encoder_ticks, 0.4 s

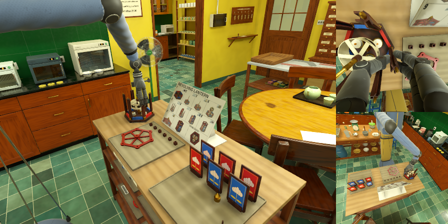R joints 95 5 -127 72 -62 13 -103, 878 -1 140, 0 -9 -100, -16 -98 9, 2, tips 0 -13 176, 15 12 178, -15 11 178. Torso joints 901. Base. Camera 307 -1088 679, 52 72 -45, 80 -60 -5
3129,2109,609,2862,1347,2199,877,2,0,-13,176,15,12,178,-15,11,178,901,0,0,2048

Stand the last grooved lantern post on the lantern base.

3127,2110,613,2861,1343,2195,875,2,0,-14,176,15,13,178,-15,12,178,900,0,0,2048
